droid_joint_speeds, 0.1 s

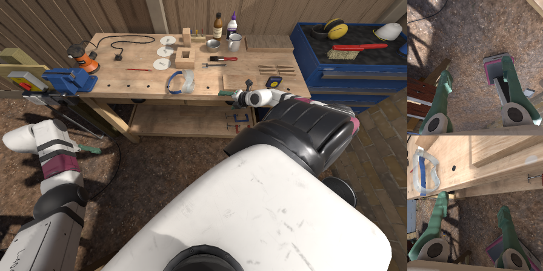R joints -25 59 87 -101 20 -132, 366 -473 915, 72 -3 -69, -66 -33 -67, 100. L joints 50 5 49 9 -97 11, 562 212 919, 0 0 -100, 0 -100 0, 100. Torso joints 855. Camera 96 -43 1483, 32 -30 -90, -69 -73 0

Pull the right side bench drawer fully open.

[0.06, -0.35, -0.20, -0.11, -0.01, 0.04, 0.00, 0.01, 0.00, -0.01, 0.00, 0.01, 0.00, 0.00, 0.000]
